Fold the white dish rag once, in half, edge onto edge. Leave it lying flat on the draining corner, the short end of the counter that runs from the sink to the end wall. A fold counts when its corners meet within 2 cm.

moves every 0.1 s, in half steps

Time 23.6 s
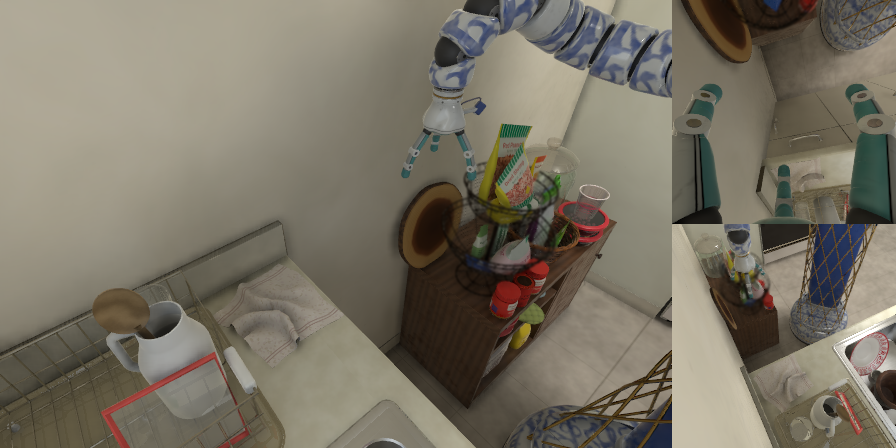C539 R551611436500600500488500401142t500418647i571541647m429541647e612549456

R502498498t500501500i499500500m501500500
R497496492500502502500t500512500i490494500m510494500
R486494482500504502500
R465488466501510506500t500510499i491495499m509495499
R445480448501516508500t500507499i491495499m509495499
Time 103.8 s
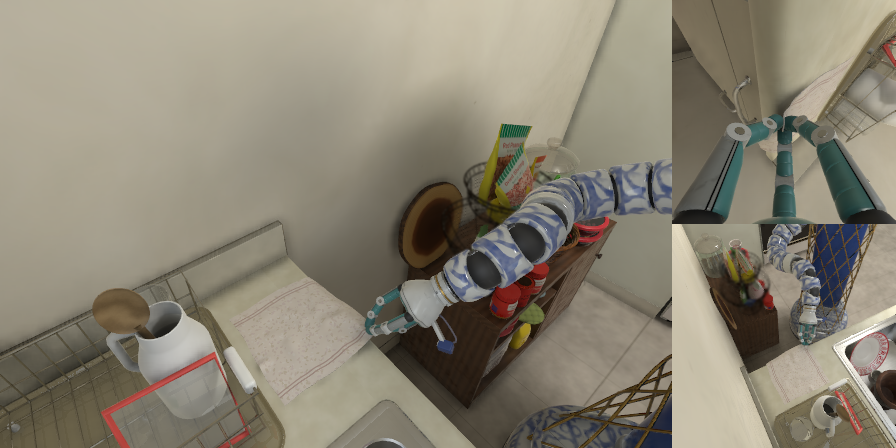C539 R510657360423563496437422497000t500491648i505504648m495504648e608625411

R489428489503504488500
R483422486503504488500e442448476
R479424486503504488500
R474424483505506488500
R470428481505504488500
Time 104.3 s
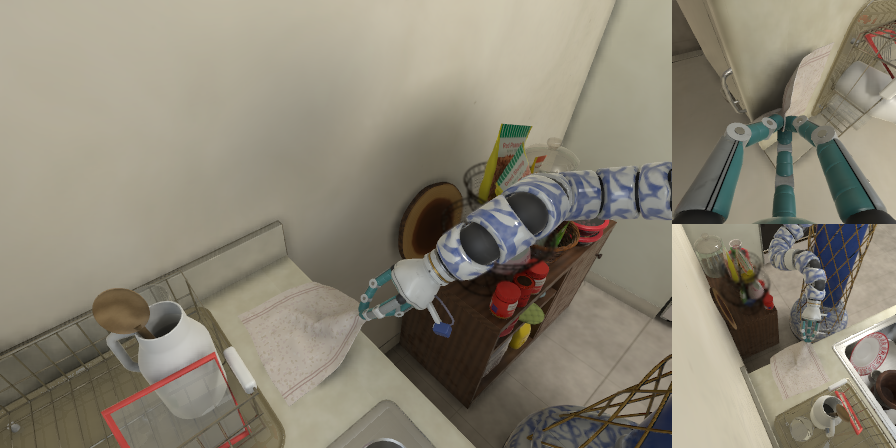C539 R507641357428570500430428497000t500491648i505504648m495504648e596615405

R464434476505504488500e429430464
R457442471503504488500e428424462
R451450469503506488500e431430452
R449456464503506488500
R453468467503504490500
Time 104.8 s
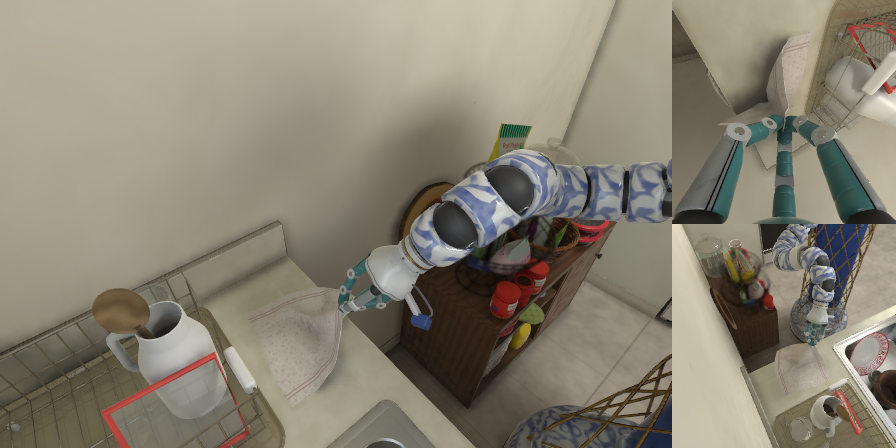C539 R497629352435576504424436497000t500491648i505504648m495504648e581601396

R465474472503502492500
R478486482503502494500
hold
R497494494
hold
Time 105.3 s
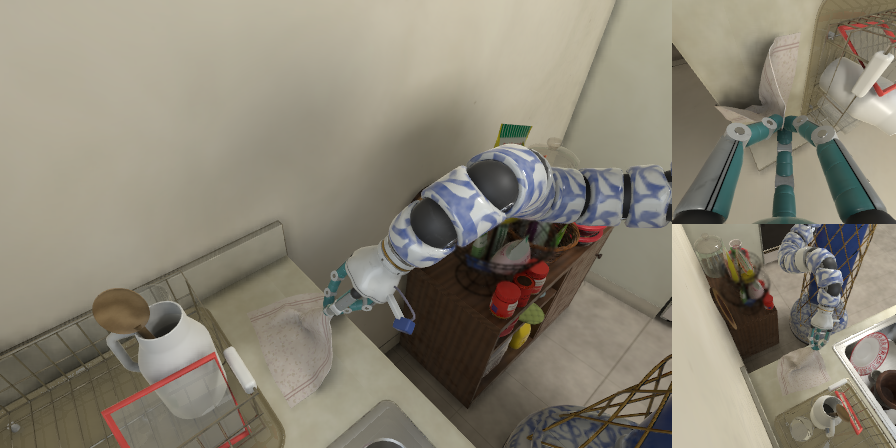C539 R492626348439579506421439498000t500491648i505504648m495504648e575597389

hold
hold
hold
hold
hold
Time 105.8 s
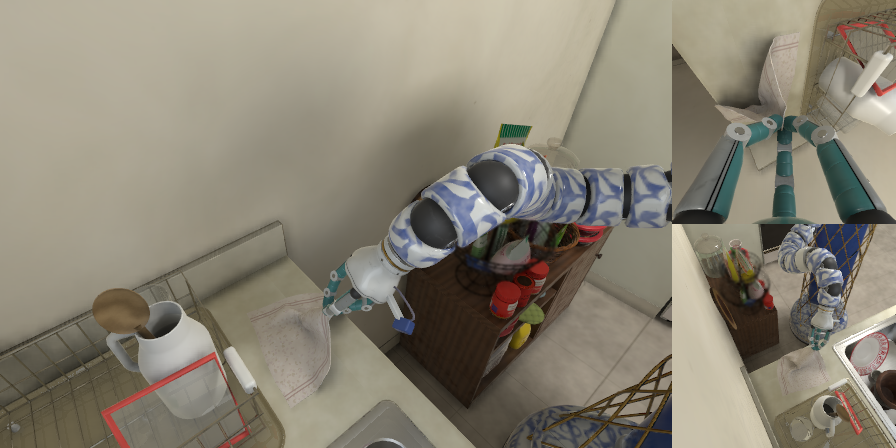C539 R491626348439579506421439498000t500491648i505504648m495504648e575597388

R502498498
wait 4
R499502494502496498500
R495506489504490496500
R490514483507482493500
R486520478507476489500
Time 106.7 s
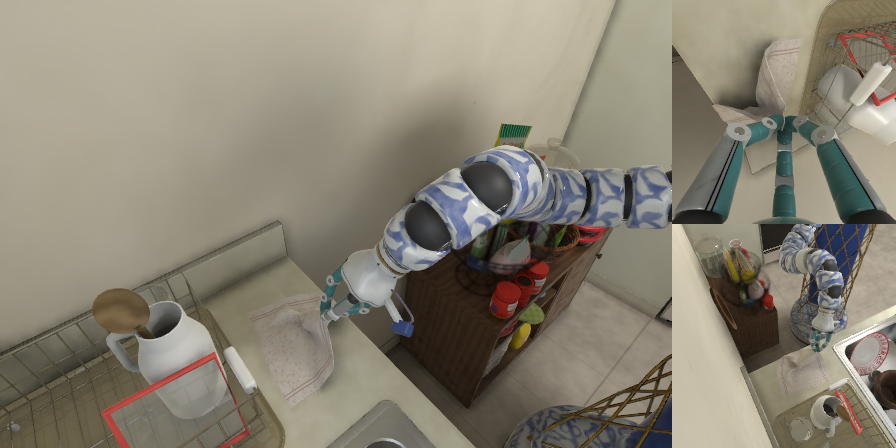C539 R490628346441580504420441490000t500491648i505504648m495504648e574597387

R483526474510470485500
R481528468512466485500
R479532468512464485500
R479532470512464485500
R477532471512464485500
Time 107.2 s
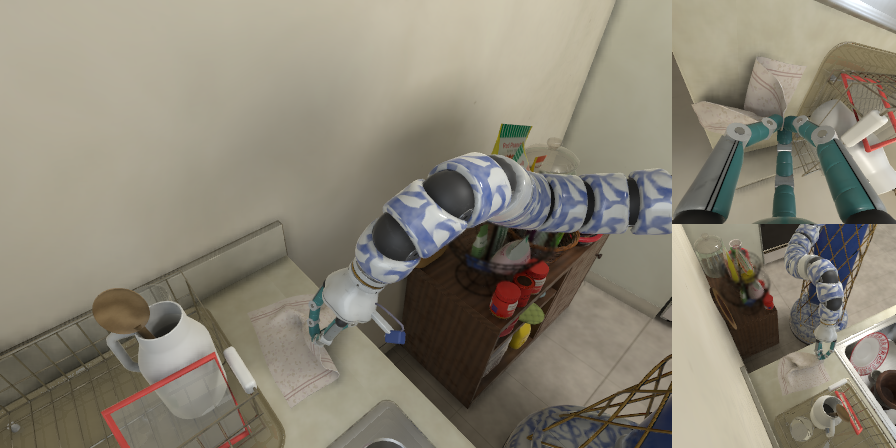C539 R485635340451587496419453465000t500491648i505504648m495504648e569596381

R477534473512464485500
R477534473512464485500
R478536476512464483500
R480538476512466485500
R481536474512466485500
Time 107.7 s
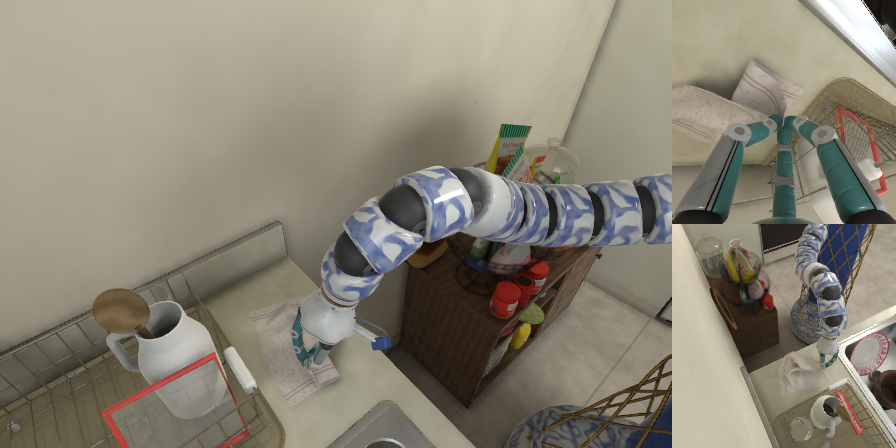C539 R480644335464593492427467440000t500491648i505504648m495504648e563595370

R484538480511468487500
R486538482511472487500
R489536487509474489500
R491536489509476491500
R491534491509478491500
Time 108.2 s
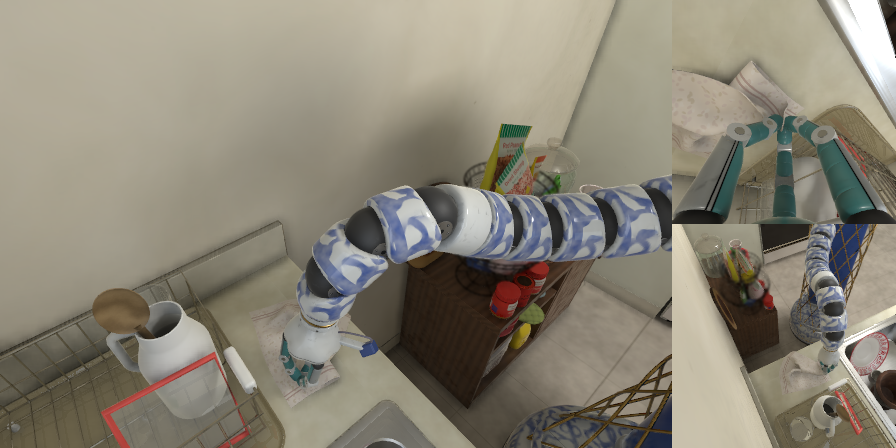C539 R477652332475597492439478424000t500491648i505504648m495504648e557593358

R491530489509480493500
R495524491507484493500
R497516494504488496500
hold
hold
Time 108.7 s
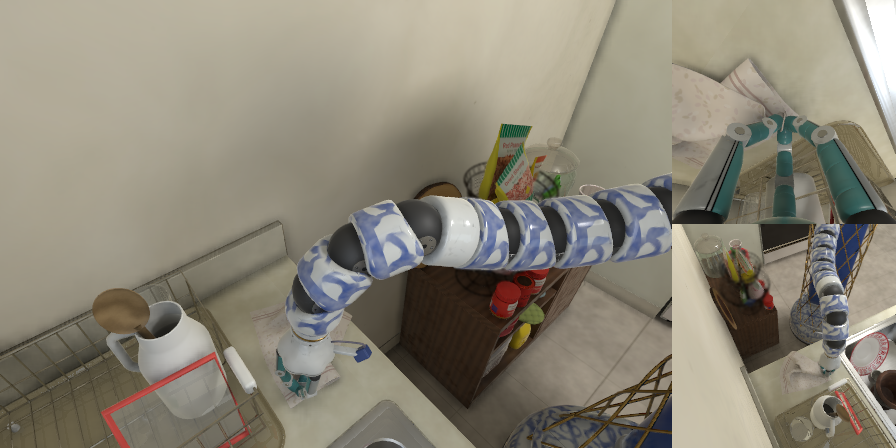C539 R476657330480598494446484417000t500491648i505504648m495504648e554591351

hold
hold
R502498500
R502498502
hold
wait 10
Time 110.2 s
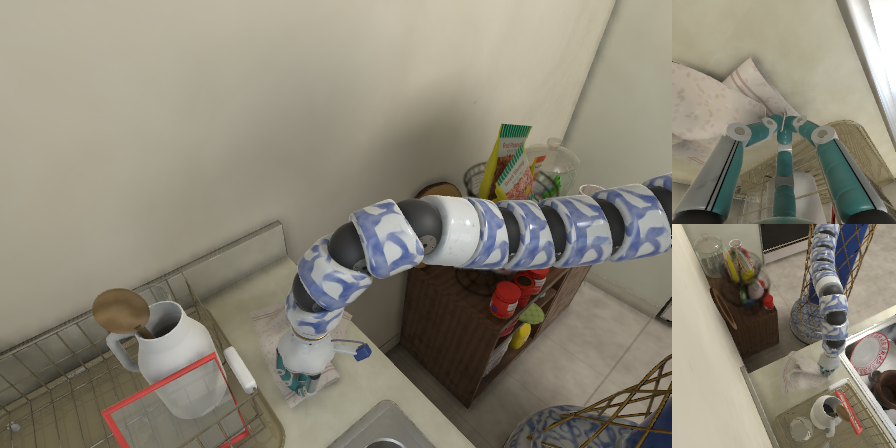C539 R476657330480598494446483417000t500491648i505504648m495504648e554592352

R506490503
R509480507
R515466512
R521458514e508486523
R526454519
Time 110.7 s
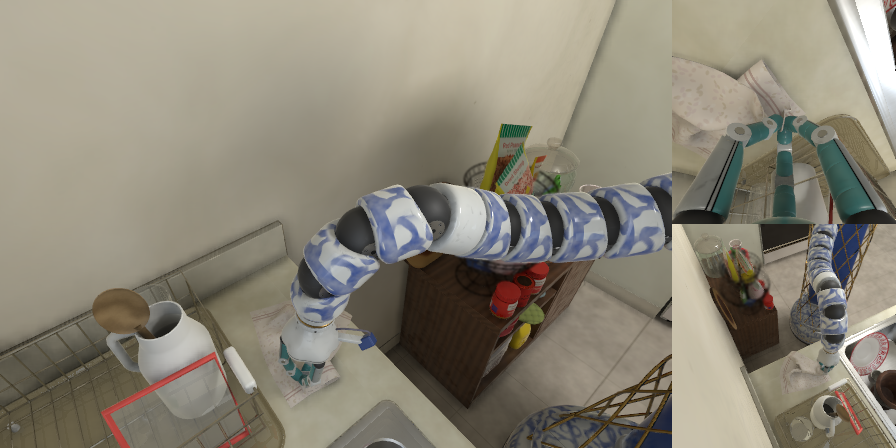C539 R478651332479598494446483417000t500491648i505504648m495504648e555591355

R528454521e511480529
R530460525e517476530
R530462523
R528466519
R521476514
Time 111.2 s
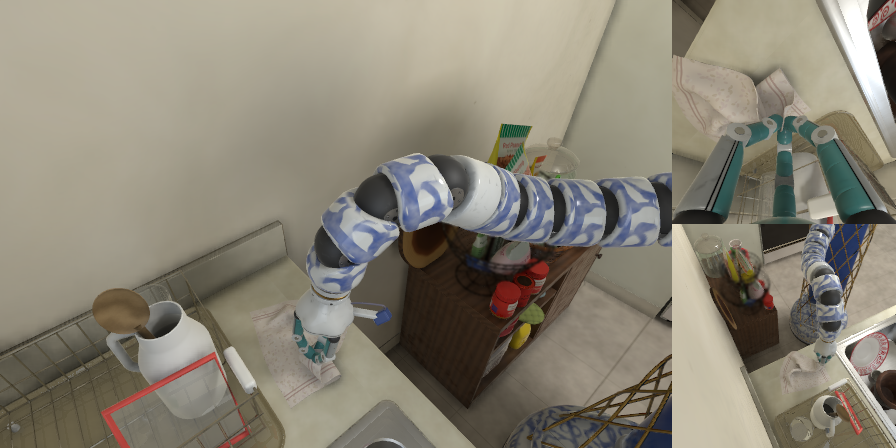C539 R484642338479598494446483417000t500491648i505504648m495504648e559587364

R510492505
R499508494
R488522485
R482530478
R480534478
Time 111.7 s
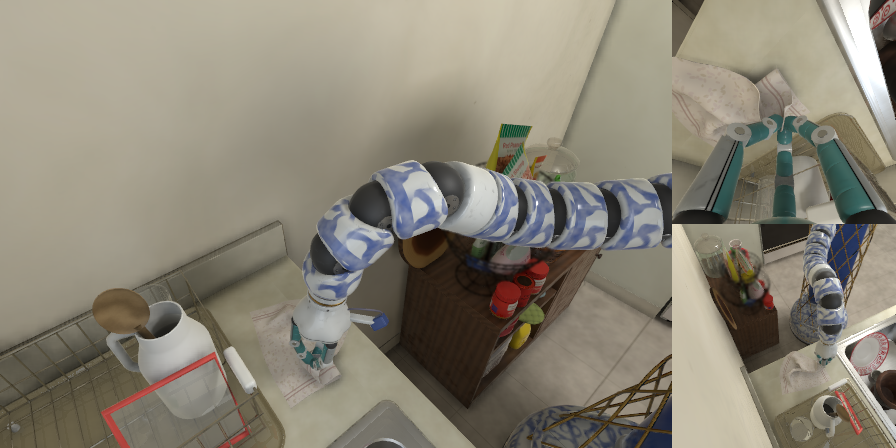C539 R482646336480598493446484417000t500491648i505504648m495504648e558588361

R482532478
R484532480
R484530484
R486530484
R489532487
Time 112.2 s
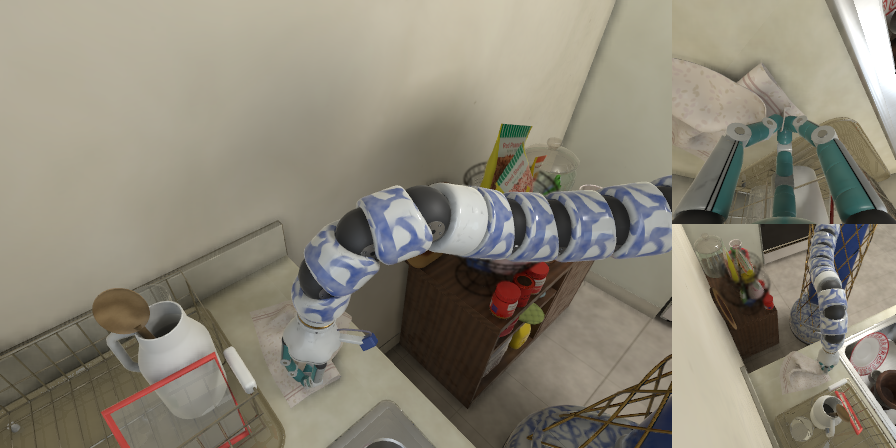C539 R478654332480598493446484417000t500491648i505504648m495504648e556589354

R491526489
R491516491
R495506493
hold
hold
hold
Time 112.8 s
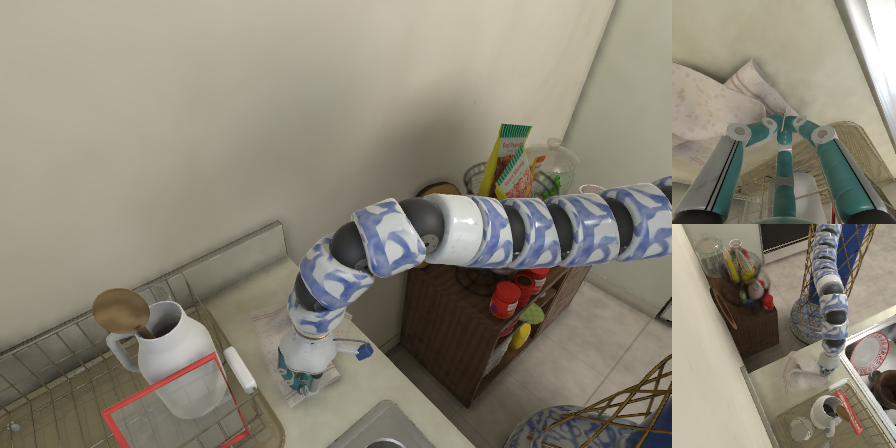C539 R476657331480598494446483417000t500491648i505504648m495504648e555590351

hold
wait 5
R506490503500504500500
R509476507498506500500
R515458512498512500500e512482515
R518446516496516502500e516478524
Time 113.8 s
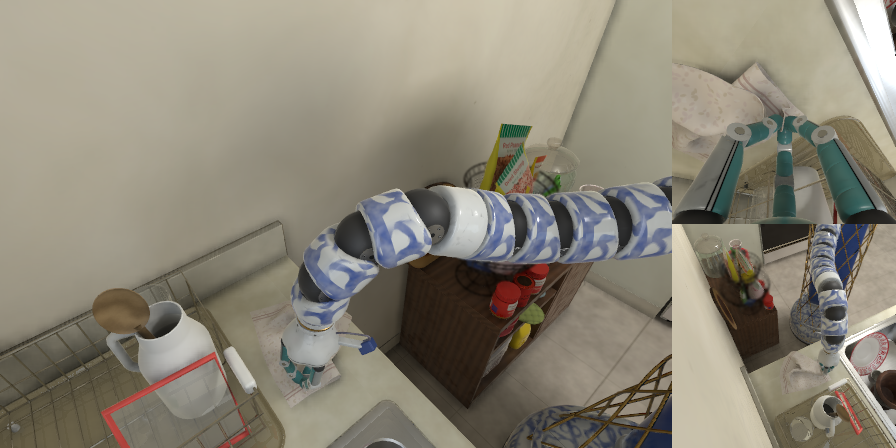C539 R478652332479598494442483420000t500491648i505504648m495504648e556589353

R524440519496518502500
R528440525496520502500e513484546
R533444528496522500500e512492560
R537448530496522500500e509498569
R541456532494522499500e508502577
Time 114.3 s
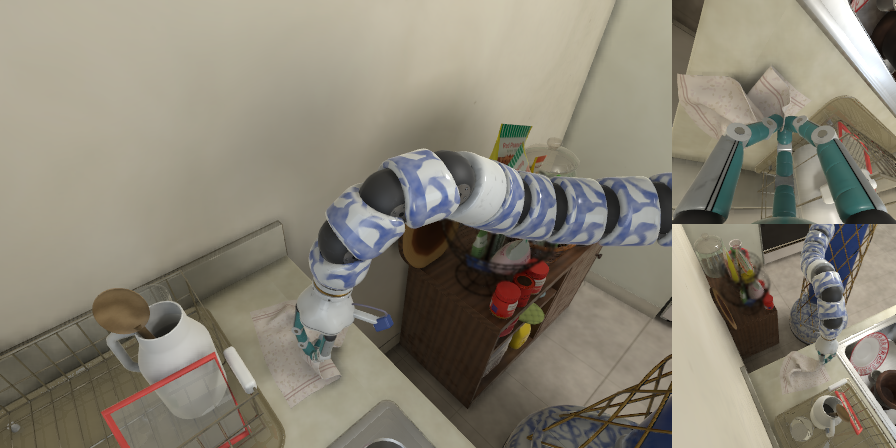C539 R484639338477597494431479431000t500491648i505504648m495504648e560586364

R543466533494520499500e508504575
R537476528496516500500e507508563
R528486521496512498500e504504543
R512498505e499502512
R493512491
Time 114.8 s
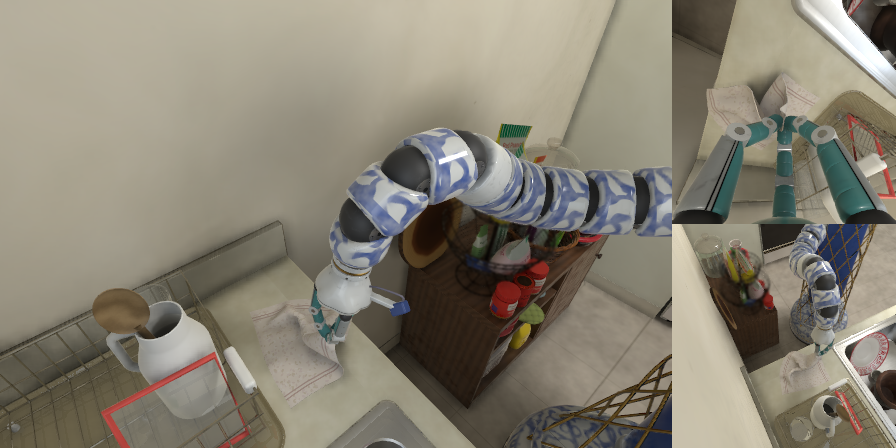C539 R490636342476597494424477439000t500491648i505504648m495504648e562587376

R476522475
R467532468
R465538466e491504433
R467540466e493504433
R471542473
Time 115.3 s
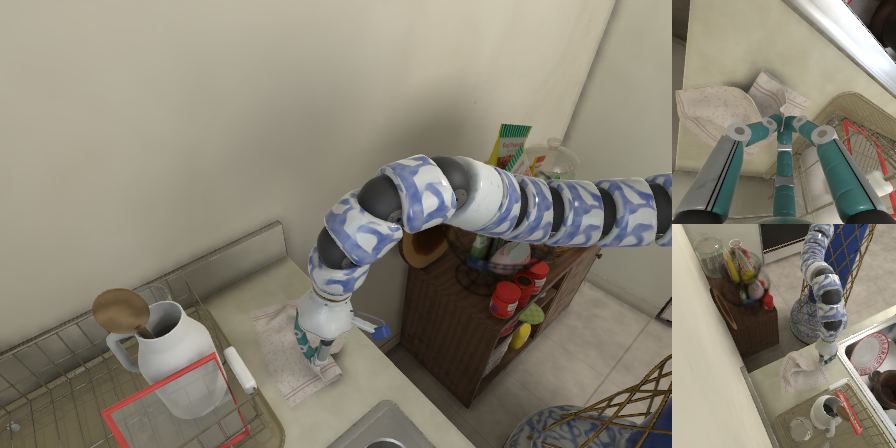C539 R483644336477597493424478439000t500491648i505504648m495504648e560588364

R474544477
R478540480
R482536482
R486536484
R485534488
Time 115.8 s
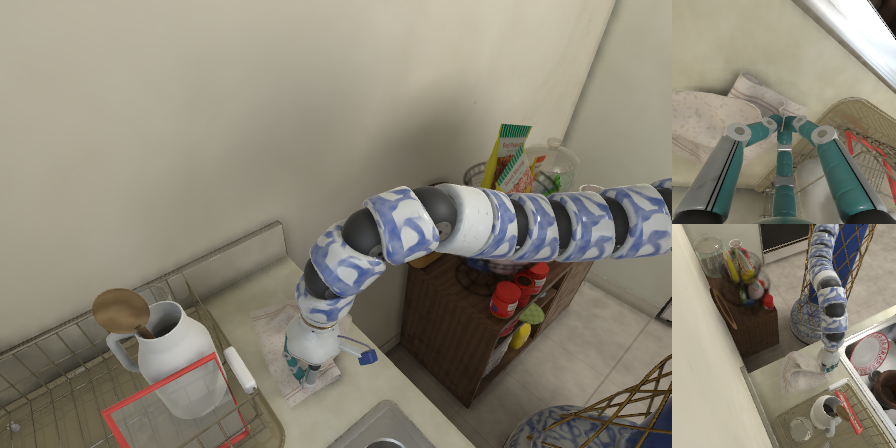C539 R478653332477597493424478439000t500490648i505504648m495504648e558591355

R487530489
R491524491
R496512496
hold
hold
hold
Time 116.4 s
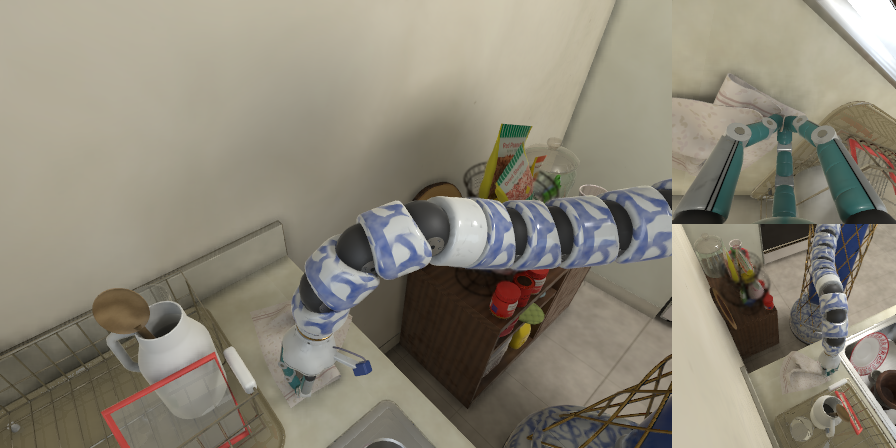C539 R476657331477597494424478439000t500490648i505504648m495504648e557592352

hold
R502498498
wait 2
R500498496
R498498496
R495500493
R495500491
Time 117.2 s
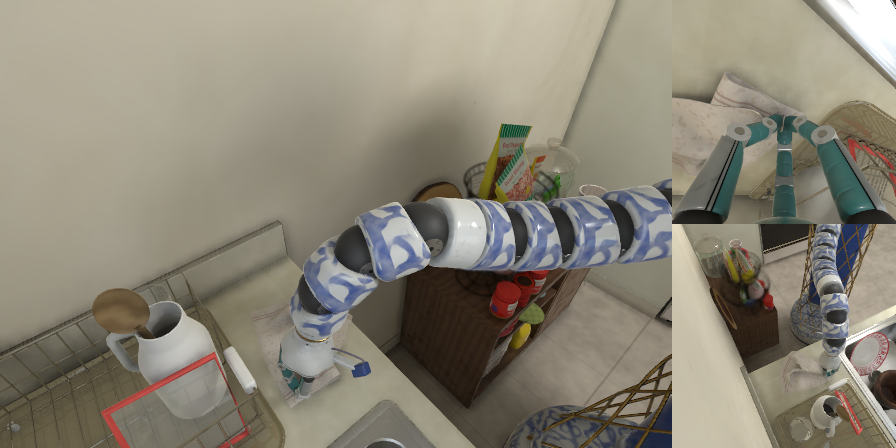C539 R475657330477597494424478439000t500490648i505504648m495504648e556592351

R495500489
R497498492
hold
hold
hold
R500500498i467480468m533480468
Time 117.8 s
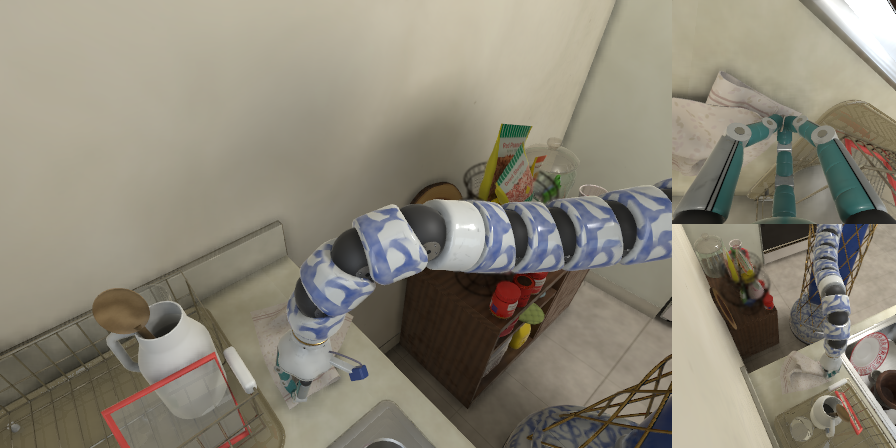C539 R474657329477597494424478439000t500490648i505504648m495504648e556591349

R498498498t500520487i477486479m523486479
R496498496t500499495i499499493m501499493
R496496496t500484498i516508498m484508498
R496496496t500481500i519510500m481509500
R496496496i518509502m482509502
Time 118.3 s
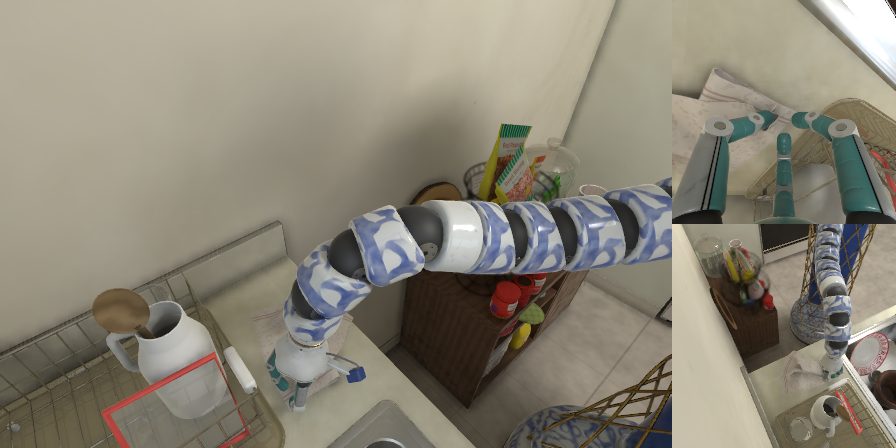C539 R473657328477597494424478439030t500475646i519511646m481511646e555590348

R497496494t500495501i508504501m492504501
R497494494i502501501
R497494494
R495492493
R495492491
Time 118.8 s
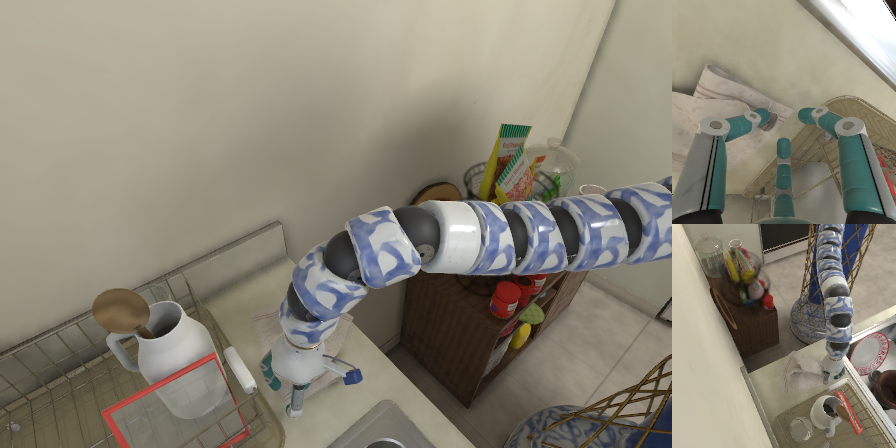C539 R472657327477597494424478439039t500473647i524514647m476513646e554588346

R495492491
R497492492
R497492494
R500484496
R506476499
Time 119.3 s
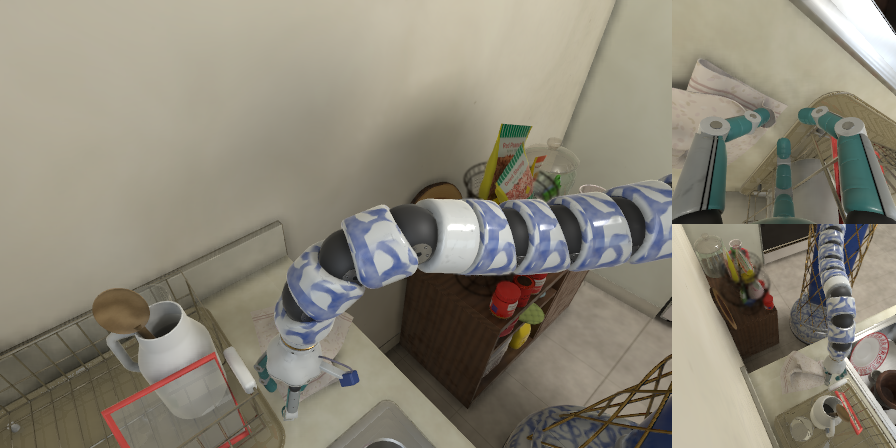C539 R471654325477597494424478439039t500473647i523514647m476513646e553586344

R510460501e506484505
R514448505500500502500e511482511
R516446518497502506500e519494534
R525454533495506508500
R530468543493508509500
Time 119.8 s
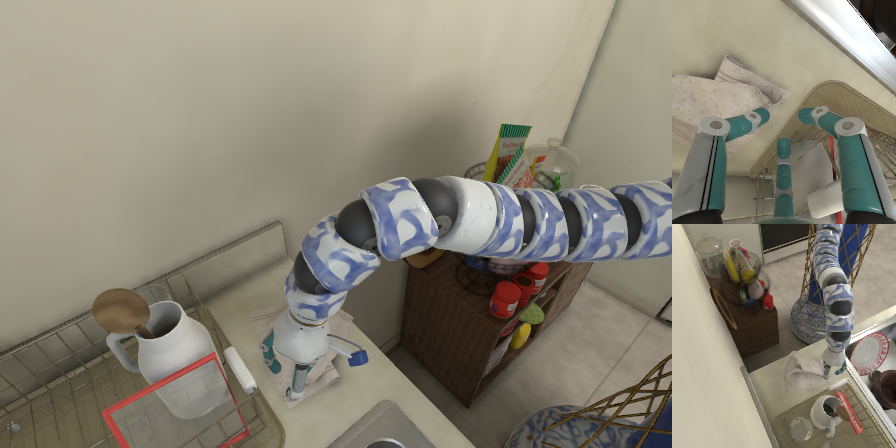C539 R474644329473596492424474441039t500473647i523514647m476513646e556585350

R529474547491508511500e536518592
R527478547491508513500e535520602
R525480545491508513500e529524608
R528486543491506511500e521530609
R526488541491506509500e514530598
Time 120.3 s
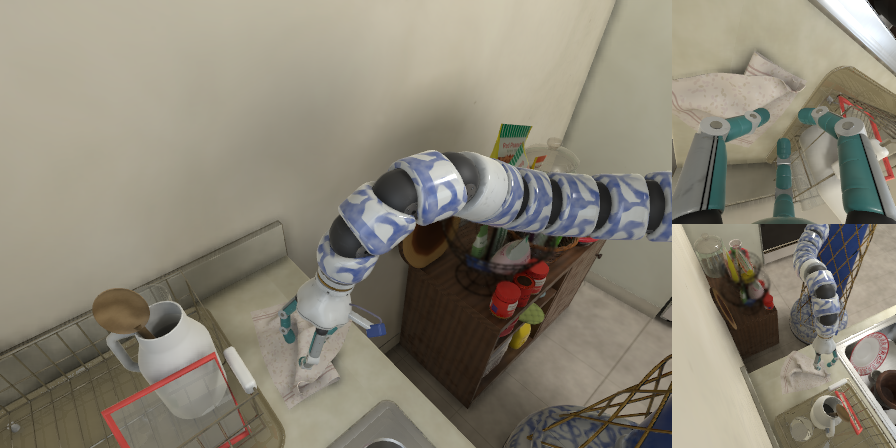C539 R480640339463592489424463447039t500473647i523514647m476513646e564590372

R519494528493504505500e511524568
hold
hold
R502500500
R502498500500500500500
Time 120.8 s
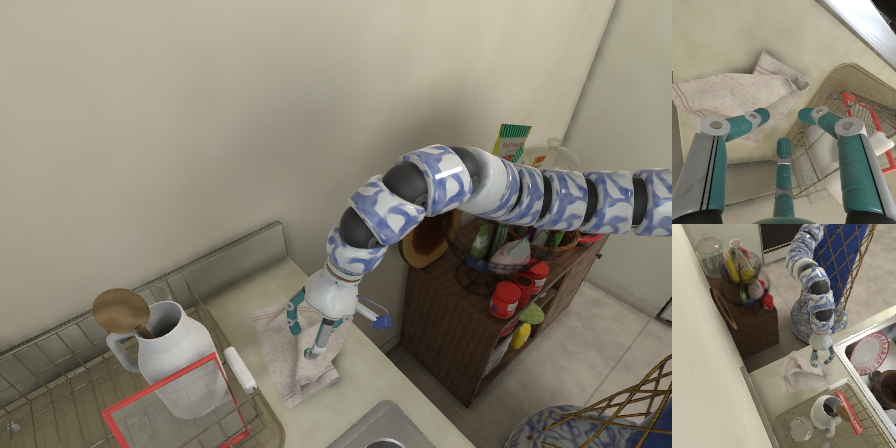C539 R481639342461591487423460449039t500473647i523514647m476513646e565593381

hold
hold
R507500509498500504500t500489500i509505500m491506500
R514500520495502508500
R522500535493502511500t500492500
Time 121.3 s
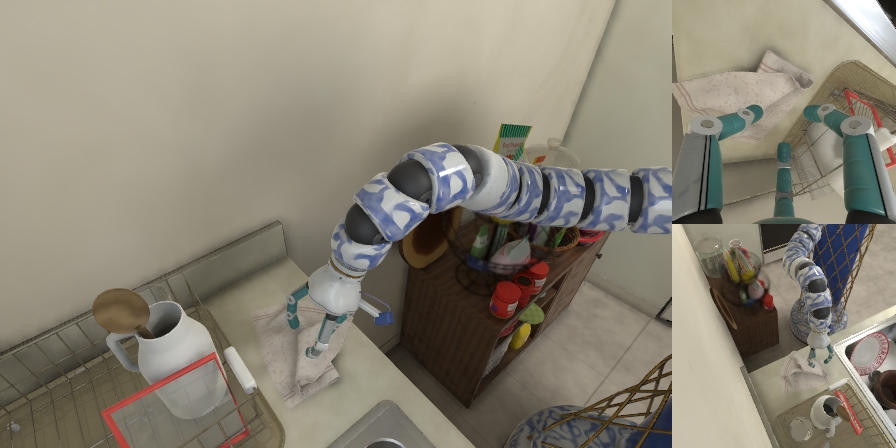C539 R482639344458590486424457451056t500463647i530518647m469518646e566594384

R528500539489504513500
R531502548486504515500
R538502558484504518500
R547504571482504522500
R552506580479506524500e587558624
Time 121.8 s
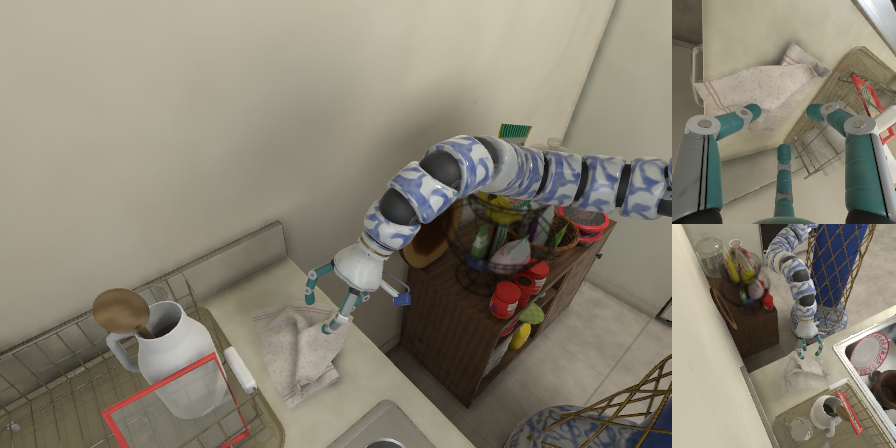C539 R490639357446581479430442459060t500462647i532519647m467519646e577599407

R554514580477506524500e598566617
R553522572477506524500e603582595
R549530566479504524500e608584578
R545542553482504522500
R538544542484504520500
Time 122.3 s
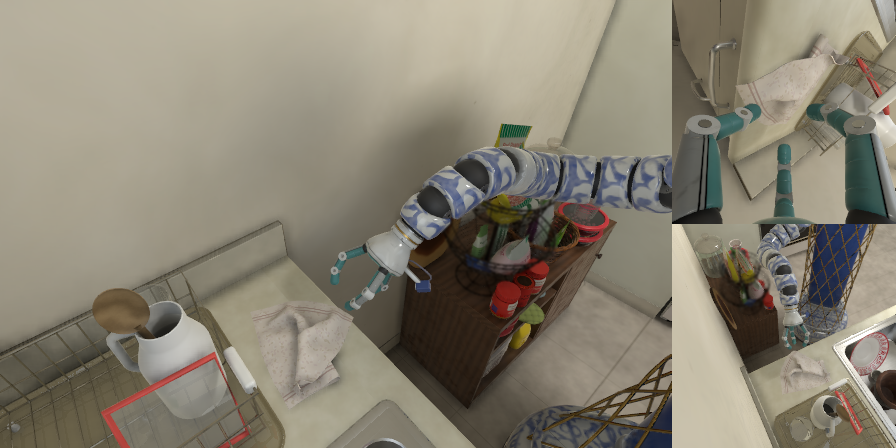C539 R500645371432567471439426471060t500462647i532519647m467519646e599614426

R531540533488504515500
R524530523491502509500
R515516512495500506500
hold
R502500500
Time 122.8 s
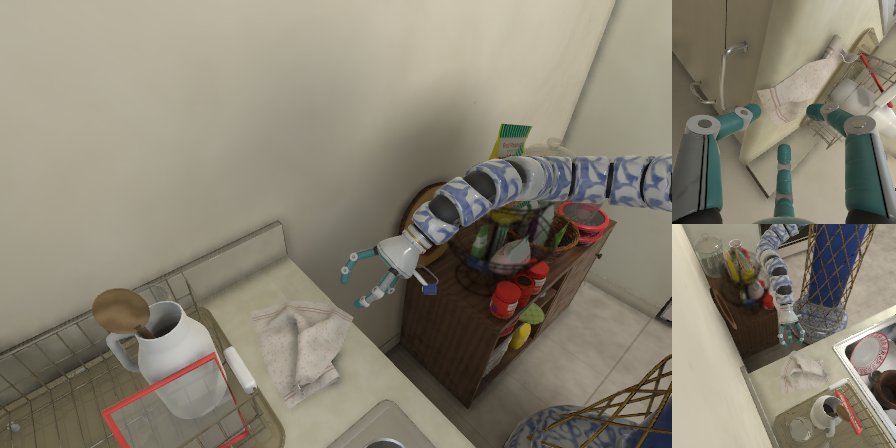C539 R503650375428562469443421476060t500462647i532519647m467519646e610621431

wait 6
R500498496
hold
hold
hold
R502508498
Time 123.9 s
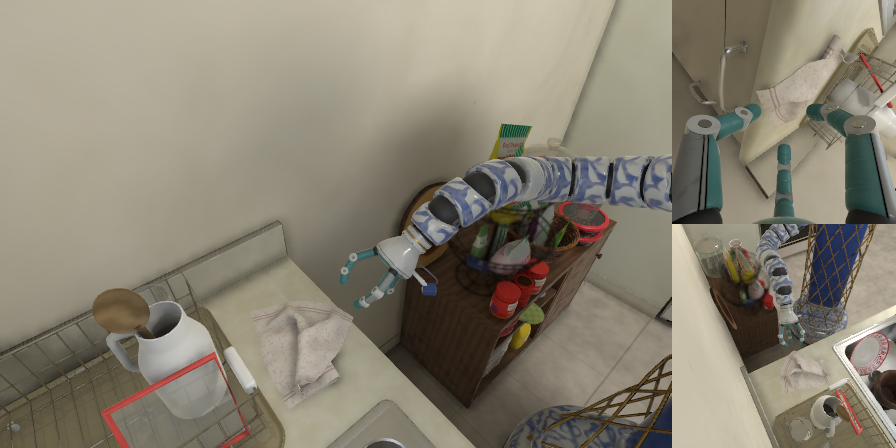C539 R503650375427562469444421476060t500462647i532519647m467519646e609621431

R502522498
R500542496
R499554494
R493556491500500500500
R487544489
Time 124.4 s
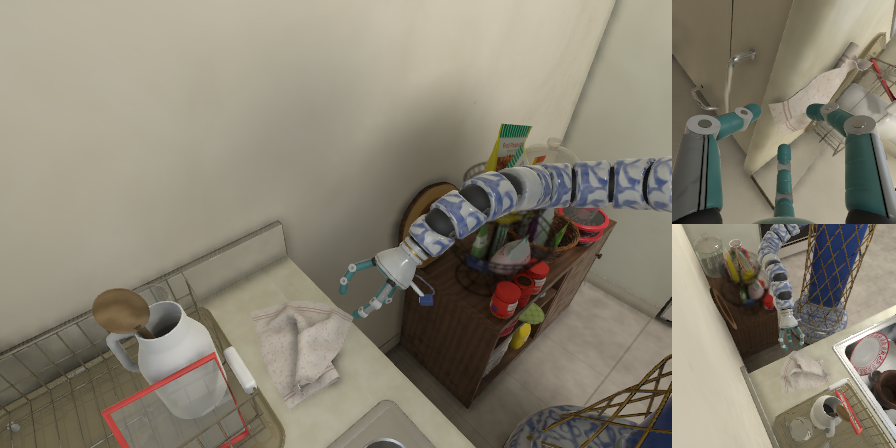C539 R502659374428561469444421476060t500462647i532519647m467519646e610626429

R477528486
R471514485
R475506485
R483502488
hold
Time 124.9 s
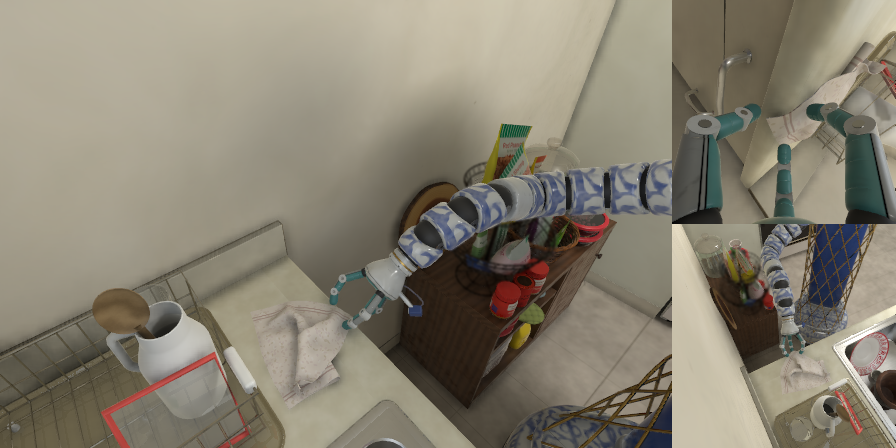C539 R497664372428561468444421476060t500462647i532519647m467519646e606628425

hold
R500498498
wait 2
R502496500t500505500i495497500m504497500
R504496500
R506496501t500505500i495497500m504497500
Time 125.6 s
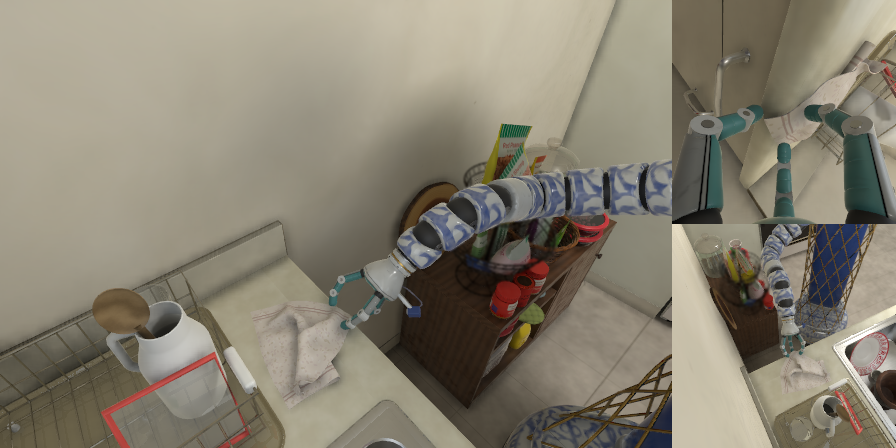C539 R497663372427561469444421476052t500466647i529517647m470517646e606628425

R506496499t500505500i495497500m504498500
R506496499t500505500i495497500m504498500
R506494499t500505500i495497500m504498500
Rt500505500i495497500m504498500
R506494499t500505500i495497500m504498500
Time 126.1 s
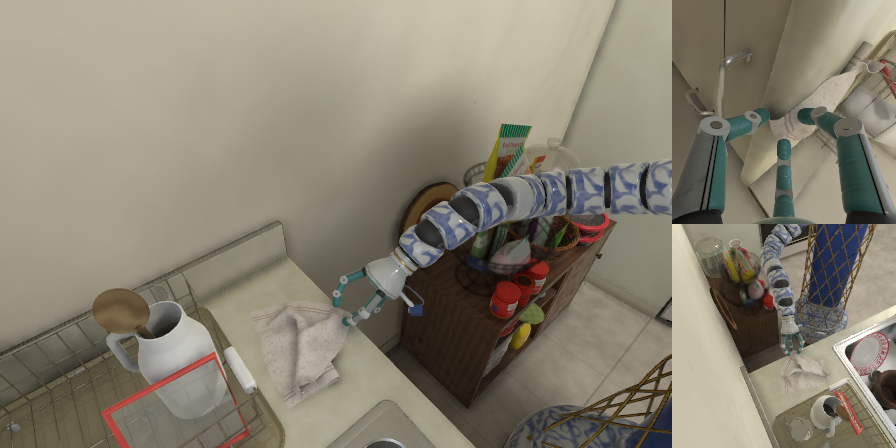C539 R498663372427561469444421476038t500473647i522513647m475514646e607628425

Rt500505500i495497500m504498500
R506496499t500505500i495497500m504498500
R506496499t500505500i495497500m504498500
R506494499t500505500i495497500m504498500
Rt500505500i495497500m504497500
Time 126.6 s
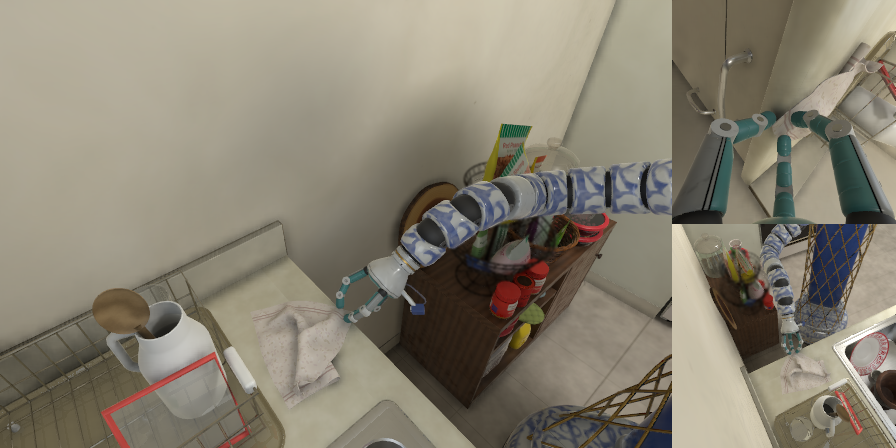C539 R499662372427561469444421476022t500481647i515508647m481511646e607628426

R504496500t500505500i495497500m504497500
R504496500t500505500i495497499m504497500
R506496501t500505500i495497499m504498500e503492508
R506494499t500505500i495497500m504498500
Rt500505500i496498500m504498500
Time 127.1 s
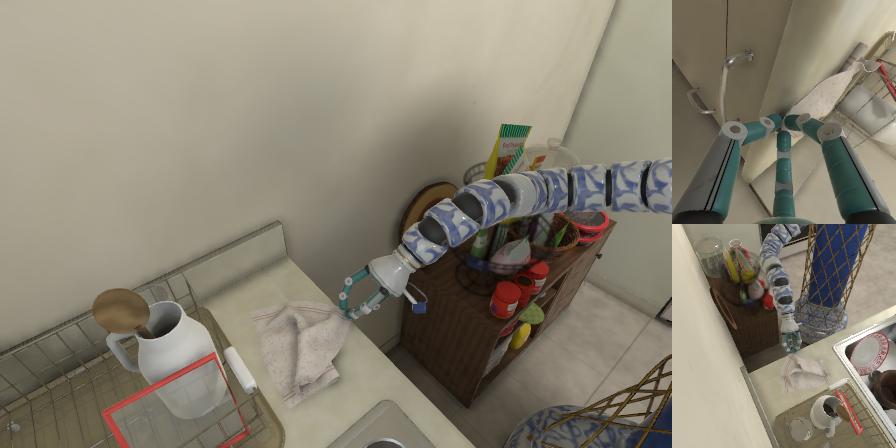C539 R499662373427561469444421476007t500489647i508504647m487508647e608627427

R504496498t500505500i495497500m504497500
R504496500t500506499i494496499m504497500
R506496501t500507499i493496499m505497500
R506496499t500506499i497498498m505497500
Rt500503498m506497499
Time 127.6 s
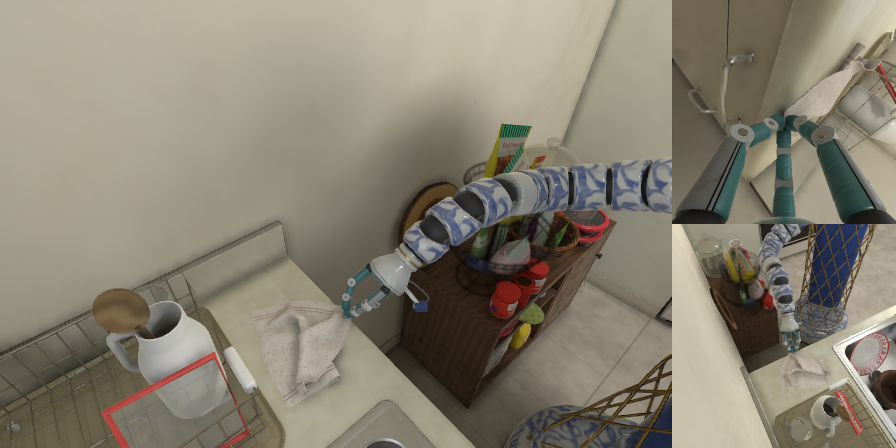C539 R500661373427561469444421476002t500492649i506506650m491505648e608626428

Rm507496499
Rt500511495i488491493m510494494
Rt500521488i475484482m522487483
Rt500530481i466479470m531482471
Rt500531478i464477465m533480468
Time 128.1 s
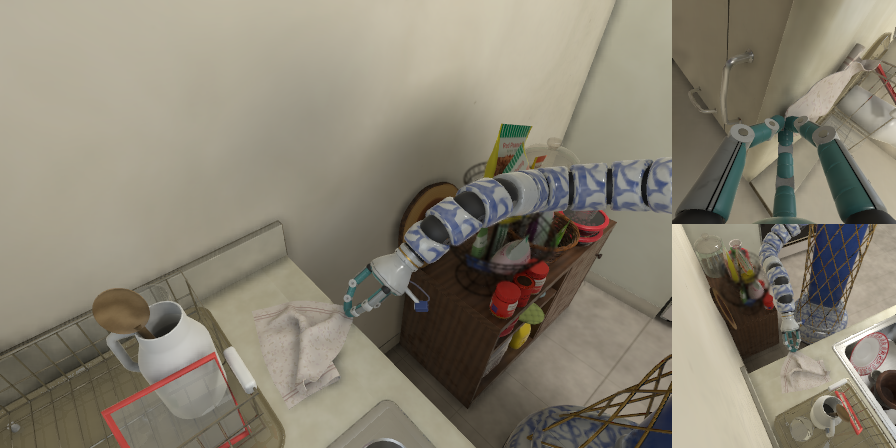C539 R500661373427561469444421476000t500493648i505505648m495505647e608626428

Ri465477466m531480470
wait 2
R500496498
R494492495500502496500
R489484489501506492500
R478472482503512486500
R467464474504516480500
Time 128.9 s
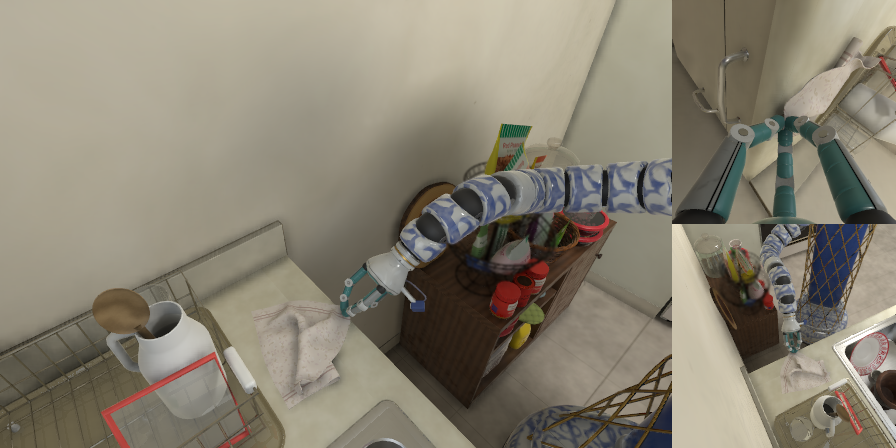C539 R498658371430566472438425478000t500493648i505505648m495505647e605625425

R455458467505518476500
R447462464505520474500
R444468462505518476500
R440472459504516478500
R438476461506516481500
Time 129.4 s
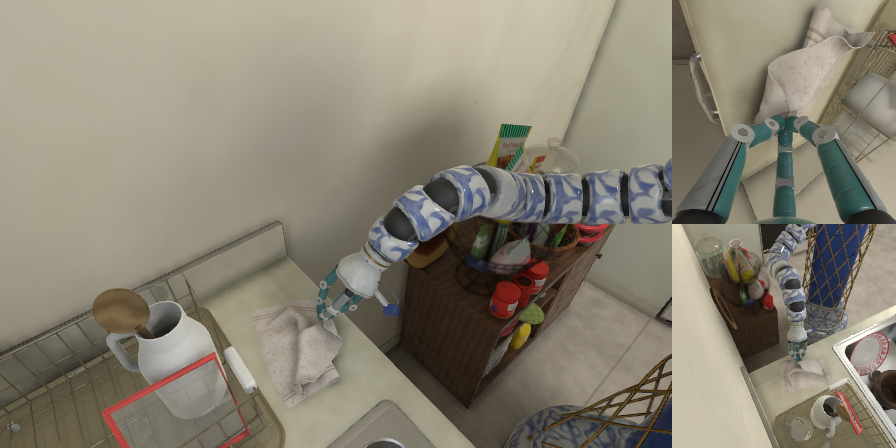C539 R485652364439578482424437485000t500493648i505505648m495505647e585617410

R438480463506516481500
R435482467506514483500
R434488477504514482500
R431488483504514482500m531481470
R435492491504514482500
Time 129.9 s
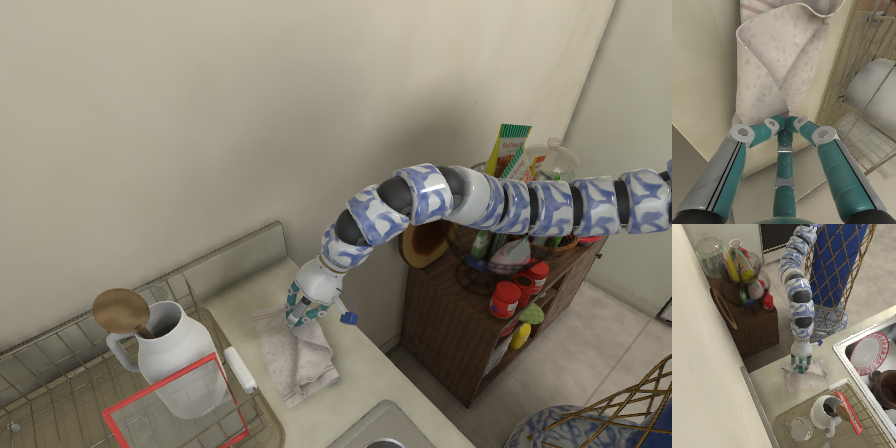C539 R470649359450586490414449492000t500493648i505505648m495504647e567607391

R438492495506514485500
R445496502505512486500
R449496507505512488500e441452427
R450502519505512488500e442456442
R451506529505510488500e436456455
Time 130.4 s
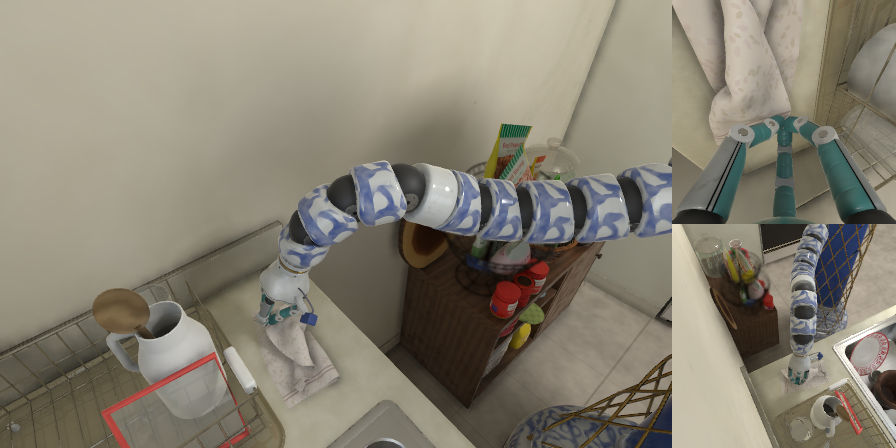C539 R458650361459591496409459499000t500493648i505505648m495504646e553596374

R454506539503510490500e437446467
R459510544503508490500e446442480
R470508537503506492500e453448487
R479504528
R490502515502502498500
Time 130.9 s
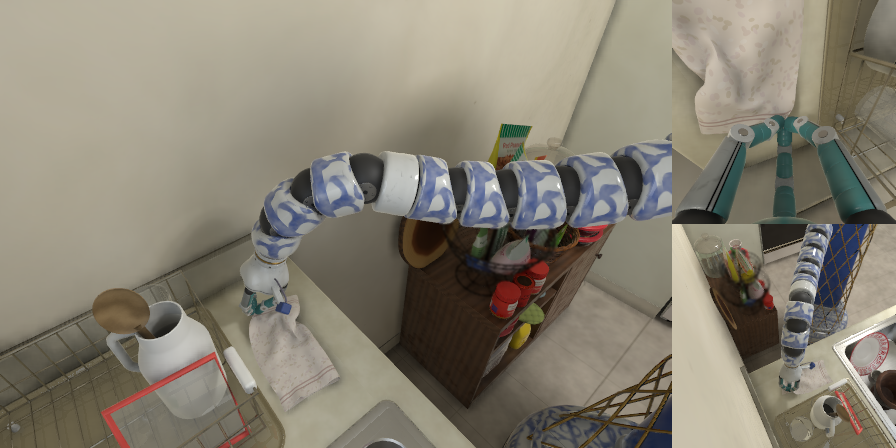C539 R450652369465594499406465503000t500493648i505505648m495504646e542585370

R497500506
hold
hold
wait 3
R502500500
R504504502
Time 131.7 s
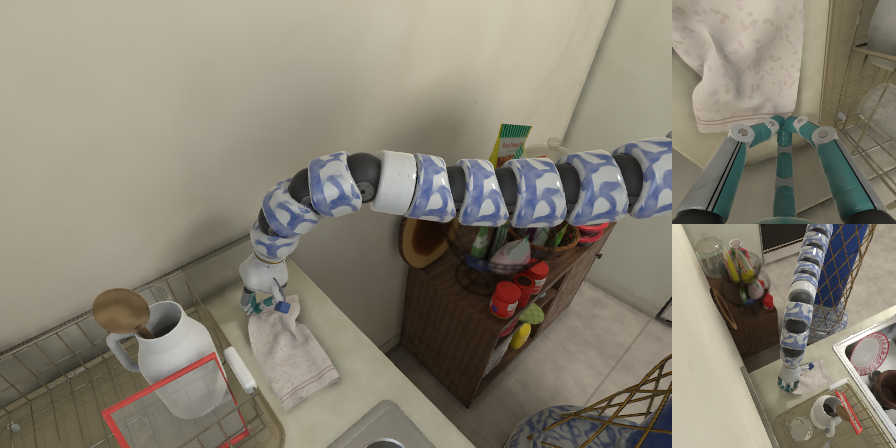C539 R450652370465594500406465503000t500493648i505505648m495504646e541584370

R507510507
R511516511
R513520513
R513522513
R511518509
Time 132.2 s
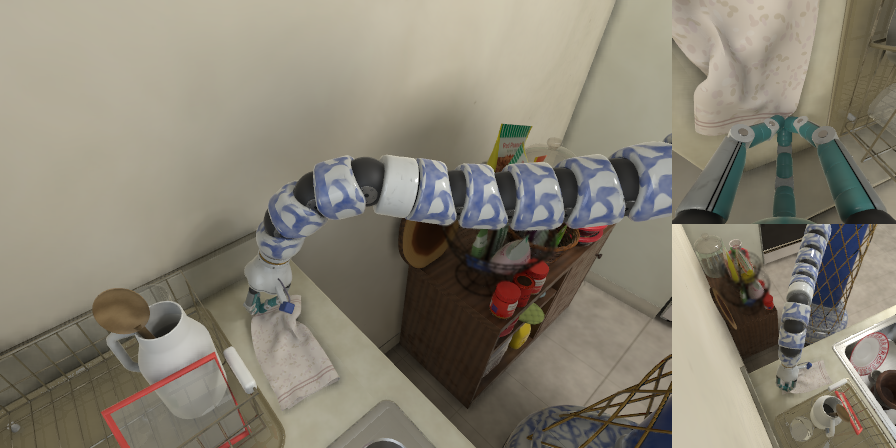C539 R451656372465594500406465503000t500493648i505505648m495504646e543588372

R509514507
hold
hold
hold
R500496498t500531479i466478467m531481471
